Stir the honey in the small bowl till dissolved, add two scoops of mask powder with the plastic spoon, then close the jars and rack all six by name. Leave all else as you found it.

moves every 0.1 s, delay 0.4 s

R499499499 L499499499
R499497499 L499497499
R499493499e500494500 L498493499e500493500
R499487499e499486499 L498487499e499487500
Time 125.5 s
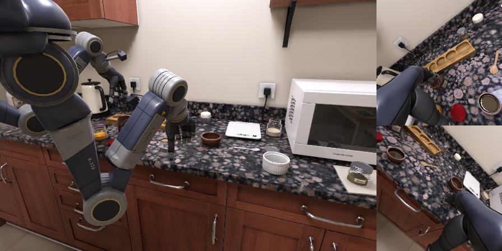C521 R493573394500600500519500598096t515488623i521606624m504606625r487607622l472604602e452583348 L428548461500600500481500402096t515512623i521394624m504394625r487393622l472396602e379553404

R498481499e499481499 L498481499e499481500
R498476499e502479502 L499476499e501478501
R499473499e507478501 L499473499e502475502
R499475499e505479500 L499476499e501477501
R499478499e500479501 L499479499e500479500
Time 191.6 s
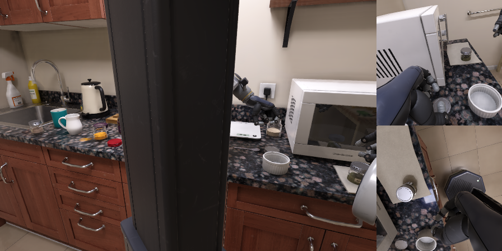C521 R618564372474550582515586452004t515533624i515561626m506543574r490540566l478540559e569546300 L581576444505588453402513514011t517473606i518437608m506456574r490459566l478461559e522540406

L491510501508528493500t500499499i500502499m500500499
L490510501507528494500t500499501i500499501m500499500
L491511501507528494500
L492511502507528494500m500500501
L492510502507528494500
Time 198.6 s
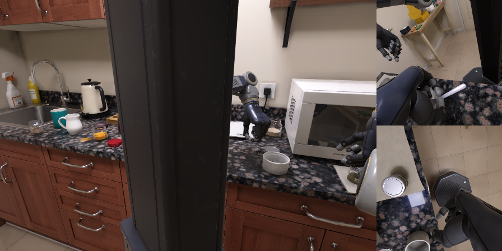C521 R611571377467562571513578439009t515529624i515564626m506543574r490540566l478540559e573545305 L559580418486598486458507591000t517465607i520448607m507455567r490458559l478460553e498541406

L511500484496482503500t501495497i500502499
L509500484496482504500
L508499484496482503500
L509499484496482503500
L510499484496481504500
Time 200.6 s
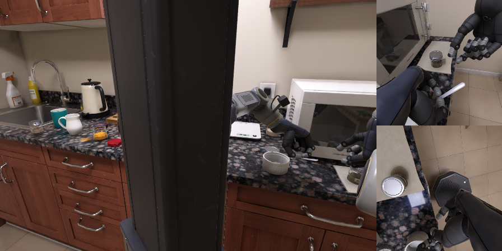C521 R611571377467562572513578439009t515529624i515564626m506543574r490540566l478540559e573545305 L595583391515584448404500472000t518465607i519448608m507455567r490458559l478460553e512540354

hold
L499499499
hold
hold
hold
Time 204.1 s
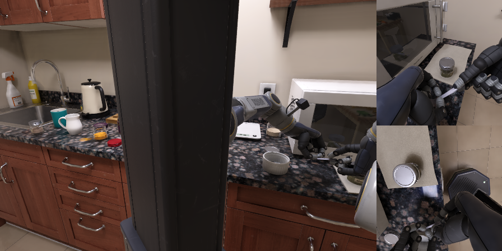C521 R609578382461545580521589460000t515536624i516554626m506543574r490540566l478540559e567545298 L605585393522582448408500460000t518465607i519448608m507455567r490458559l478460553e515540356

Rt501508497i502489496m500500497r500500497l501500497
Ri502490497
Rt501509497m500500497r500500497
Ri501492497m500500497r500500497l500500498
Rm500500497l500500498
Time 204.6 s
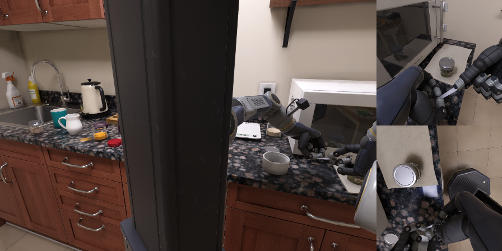C521 R609578382461545580521589460000t515537624i517551625m506543573r490540565l479540559e567545298 L605585393522582448408500460000t518465607i519448608m507455567r490458559l478460553e515540356

R499499499m500500497r500500497l500501498
hold
Rm500500497r499501497l500501498
hold
Rm500500497l500501498
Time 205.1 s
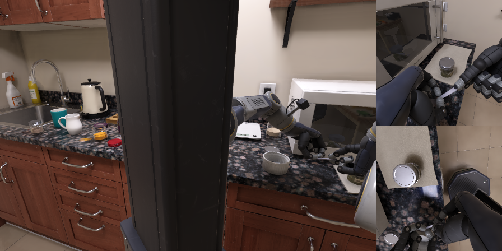C521 R609578382461545580521589460000t515538624i517551625m506544568r491540560l479540555e567545298 L605585393522582448408500460000t518465607i519448608m507455567r490458559l478460553e515540356

Lt500497498
Rm500501498r500501499l500501498 Lt500499499i500501499
Lt500501500i500499500
Lt500502500i500498500
Rm500501499r500501499 Lt500504500i499496500
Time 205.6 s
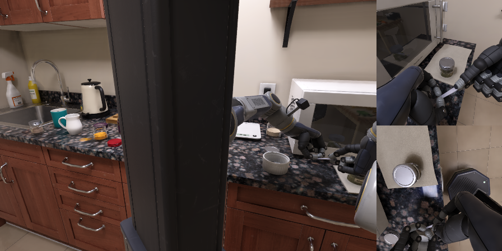C521 R609578382461545580521589460000t515538624i517551625m507544564r490541557l478542552e567545298 L605585393522582448408500460000t518465607i519448608m507455567r490458559l478460553e515540356

Lt500505500i499495500
Lt499510500i498487500m500501503r500500502l500500502
Lt499510499i498484500m500501505r500500503l500500503
Lt499508500m500501505r500499504l500500503
Lm500500504r500500502l500500503
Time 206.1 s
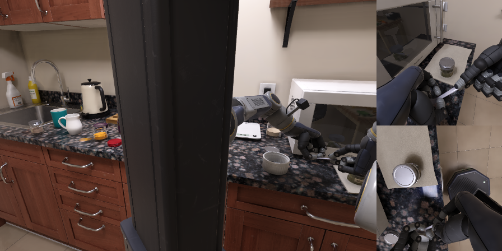C521 R609578382461545580521589460000t515538624i517551625m506545563r490542556l478542551e567545298 L605585393522583448408500460002t518468606i519445607m507455567r490458559l478460553e515540356

L499499500i500498500r500500502
L497494503m500500502
L496489506r500500502l501500501
L494485509r500501501
L493485510r500501501
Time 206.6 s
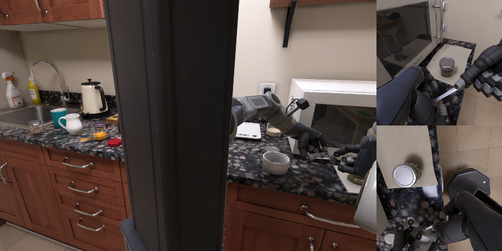C521 R609578382461545580521589460000t515538624i517551625m506545562r490543556l478542551e567545298 L605585393522582448408500460022t517479606i517428607m507457573r490458563l478460558e515540356

L494486510r500501501l500501501
L496488509
L498493505r500501501
hold
L499499499
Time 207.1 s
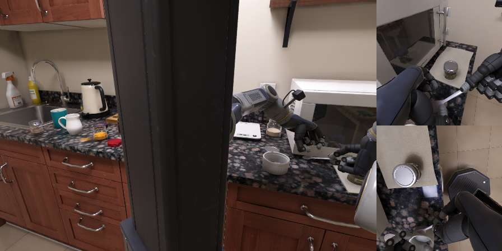C521 R609578382461545580521589460000t515538624i517551625m506545562r490543556l478542551e567545298 L602578398522583448408500460022t517479606i517428607m507457574r490459565l479460559e514541359

hold
hold
hold
Lt500500501i500499502
Lt500504508i500493510m499499510
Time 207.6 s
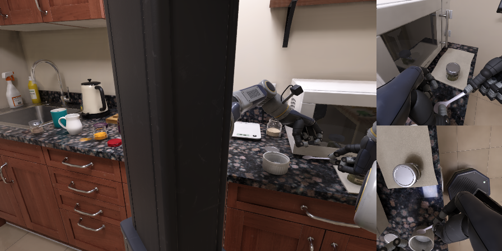C521 R609578382461545580521589460000t515538624i517551625m506545562r490543556l478542551e567545298 L602576399522583448408500460022t517479606i517428607m507457574r490460566l478461559e514542361

Lt502515515i501481516m498492529
Rt502508498r500501500 Lt500526515i505473513m499466546
Lt499526508i505479506m500446538
Lt499517501i505490501m502450519
Lt498507499i503496499m502469503
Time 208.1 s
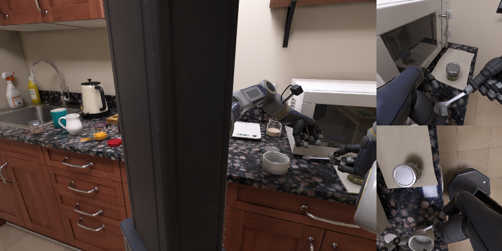C521 R609578382461545580521589460000t515538624i517551625m506545562r490543556l478542551e567545298 L602576399522582448408500460033t518485615i517418619m506456587r490460566l478461559e514542361

Lt498504499i502497499m501487499
Lm500495500
hold
hold
L497499499t500496501i500502501m500501500
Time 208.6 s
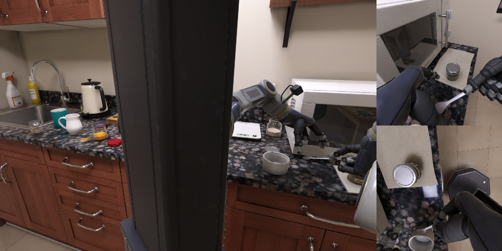C521 R609578382461545580521589460000t515538624i517551625m506545562r490543556l478542551e567545298 L602576399522582448408500460096t515511623i523395624m507396625r490460566l478461559e514542361

L488495497500498500500t500495502i500505502m500505500
L476492496499497499500e501491472
L461491498499494499500e504484462
L452491504499492500500i500499500e505482464
L459493522499489500500e506492486
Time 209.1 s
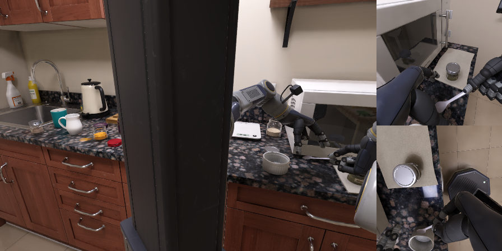C521 R609578382461545580521589460000t515538624i517551625m506545562r490543556l478542551e567545298 L601576399523582448408500460096t515511623i524394624m506394625r490460566l478461559e514542361

L473495542499486500500e506505511
L485499555498485499500e503514528
L492501558498486499500
L496499557499486499500
L497497556499486499500
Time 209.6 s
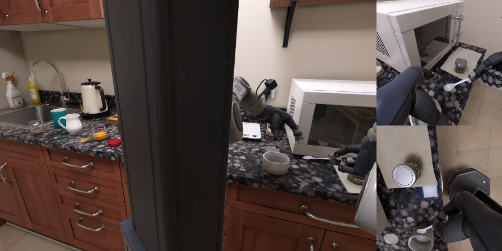C521 R609578382461545580521589460000t515538624i517551625m506545562r490543556l478542551e567546298 L582571405533581452416501445094t515508624i524398626m506399625r490460566l478461559e516535345

L497497553499485498500
L497498551500485498500
L498499551500486499500
L499500551499486499500
L506504550499487498500
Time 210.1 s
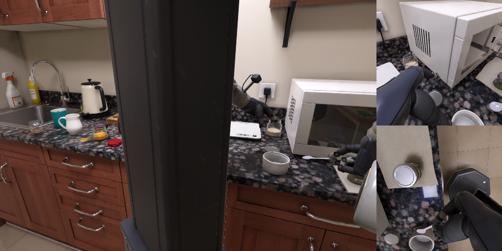C521 R609578382461545580521589460000t515538624i517551625m506545562r490543556l478542551e567546298 L580571439547579460436500423094t515508624i524398626m506399625r490460566l478461559e508545370

L514507548500488498500e481491552
L522510546500490499500
L527512544500492499500
L530513541501494499500
L530513536501495499500
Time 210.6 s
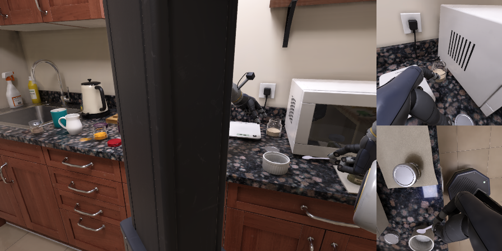C521 R609578382461545580521589460000t515538624i517551625m506545562r490543556l478542551e567546298 L581572465556577470454499411094t515508624i524398626m506399625r490460566l478461559e497545391

L525510528501496499500
L518507519501497499500
L509504509
hold
hold
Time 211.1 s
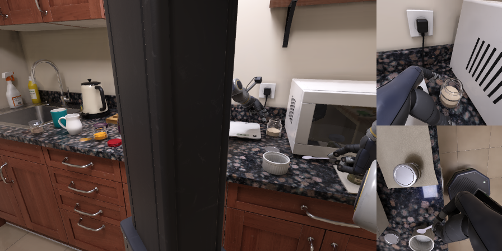C521 R609578383461545580521589460000t515538624i517551625m506545562r490543556l478542551e567546298 L597579490560577477465499406094t515508624i524398626m506399625r490460566l478461559e501534422

hold
hold
hold
L501500498
hold
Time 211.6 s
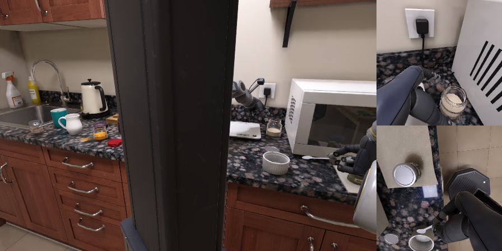C521 R609578382461545580521589460000t515538624i517551625m506545562r490543556l478542551e567546298 L599580493561576478466500406094t515508624i524398626m506399625r490460566l478461559e503533424

hold
hold
Rt502509497i501493497 L506508497
L512517496
L514519496
